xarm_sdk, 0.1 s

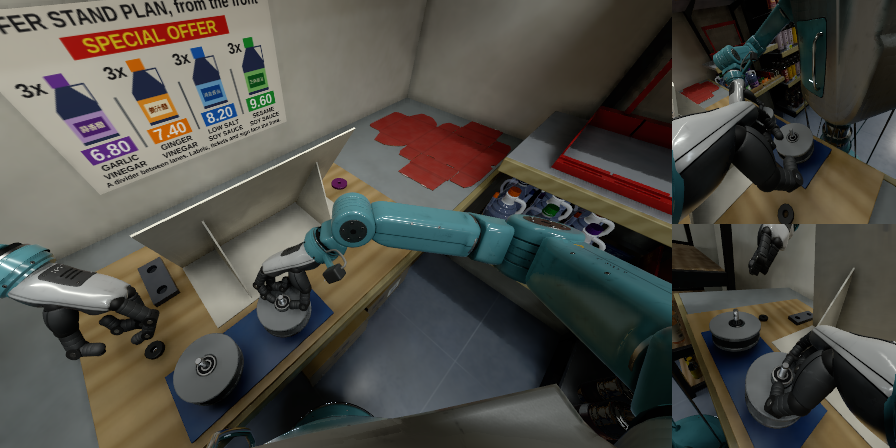R 333 60 78, -42 21 -88, 45 89 0, 16, tips 17 21 107, 18 62 109, 7 44 67. L 268 262 160, -46 -6 -88, -13 99 0, 18, tips 17 -23 107, 17 -70 108, 6 -43 74. Base. Camera 130 -13 526, 65 -11 -75, -16 -99 0
right.set_servo_cartesian([332.7, 60.4, 78.1, 179.7, -28.2, 153.6])
right.set_gripper_position(145)
right.move_thumb(16.7, 21.4, 106.9)
right.move_index(17.7, 61.7, 108.8)
right.move_middle(6.6, 43.8, 66.7)
left.set_servo_cartesian([268.4, 262.2, 159.7, -179.8, -28.0, -172.6])
left.set_gripper_position(163)
left.move_thumb(17.0, -23.4, 106.8)
left.move_index(17.0, -70.2, 108.0)
left.move_middle(6.4, -43.4, 74.0)
base.move(0.0, 0.0, 0.0)

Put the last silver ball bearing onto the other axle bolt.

right.set_servo_cartesian([332.3, 60.5, 74.0, 179.7, -28.2, 153.6])
right.set_gripper_position(168)
right.move_thumb(16.9, 18.8, 106.8)
right.move_index(17.8, 62.3, 108.4)
right.move_middle(6.6, 43.9, 66.6)
left.set_servo_cartesian([268.3, 261.9, 159.8, -179.8, -28.0, -172.6])
left.move_thumb(16.5, -22.5, 107.1)
left.move_index(16.6, -71.0, 107.5)
left.move_middle(6.3, -43.5, 73.9)
